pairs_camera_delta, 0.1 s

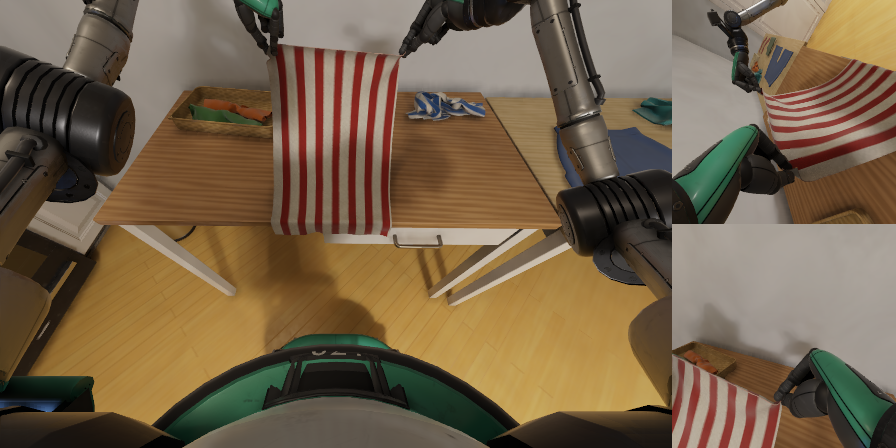R 145 -374 477, -57 28 77, 0 -94 35, 0, tips 7 46 122, 18 41 122, 6 45 63, -10 43 56, -22 42 51. L -138 -374 478, 0 17 98, -100 -4 0, 0, tips 14 -38 126, 17 -51 126, 7 -45 63, -10 -43 56, -22 -41 51. Base. Head 0 52. Camera 1306, 0 -53 -85

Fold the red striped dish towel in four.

R: position x=+1 y=-8 z=-2 rotation rx=+0.5 ry=+0.0 rz=+0.0 thumb thumb_x=+9 thumb_y=+14 thumb_z=-5 index index_x=+3 index_y=-11 index_z=-6 middle middle_x=+0 middle_y=+0 middle_z=+0 ring ring_x=+0 ring_y=+0 ring_z=+0 little little_x=+0 little_y=+0 little_z=+0 | L: position x=-1 y=-6 z=-1 rotation rx=+0.7 ry=+0.0 rz=+0.0 grip=+1 thumb thumb_x=+3 thumb_y=-24 thumb_z=-9 index index_x=+4 index_y=+20 index_z=-8 middle middle_x=+0 middle_y=+0 middle_z=+0 ring ring_x=+0 ring_y=+0 ring_z=+0 little little_x=+0 little_y=+0 little_z=+0 | base forward=+0 left=+0 turn_left=+0.0 | head pan=+0.1 tilt=-0.1
